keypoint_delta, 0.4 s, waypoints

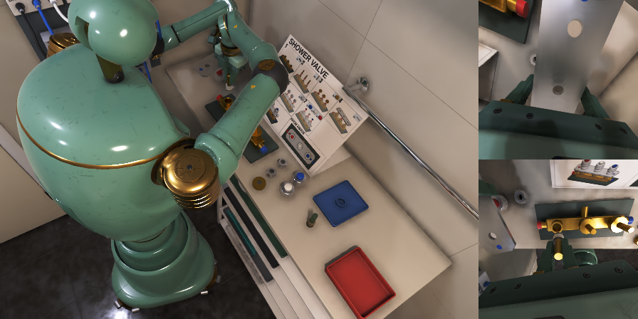R 10 786 853, 0 100 0, 70 0 -72, 15. L -14 854 1051, 0 100 0, -70 0 72, 84. Base. Camera 1762, 5 84 55, 100 -6 0

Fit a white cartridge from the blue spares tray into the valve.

R498523505510500490490500511 L500499500507500493493500508 B500500500
